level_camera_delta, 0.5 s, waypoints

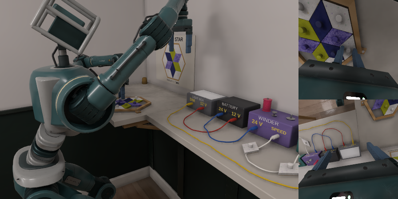R 127 75 969, 0 100 0, -49 0 87, 110. L -168 343 1200, 0 100 0, -51 0 86, 26. Base. Camera 373, -1 29 96, 100 3 0

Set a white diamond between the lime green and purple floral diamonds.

R500500500 L504446533500496500500 B500500500
